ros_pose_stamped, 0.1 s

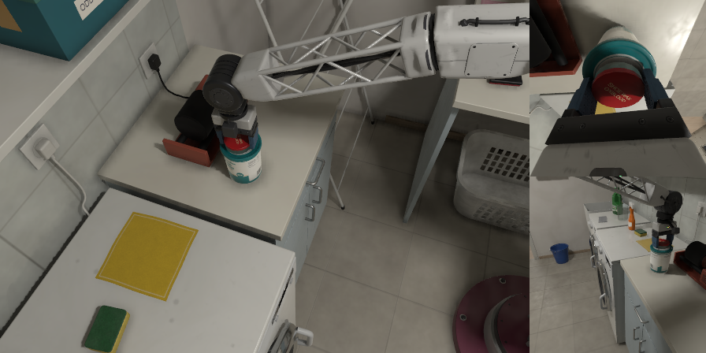R 1087 124 148, 0 0 -100, -99 -11 0, 70. Camera 717 709 957, 27 -50 -82, -92 -38 -6
pose: {position: {x: 1.0872, y: 0.1242, z: 0.1476}, orientation: {x: 0.747, y: -0.665, z: 0.001, w: 0.002}}
gripper: {position: 0.0701}

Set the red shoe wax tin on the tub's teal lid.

pose: {position: {x: 1.0872, y: 0.1239, z: 0.1481}, orientation: {x: 0.747, y: -0.665, z: 0.001, w: 0.002}}
gripper: {position: 0.0921}
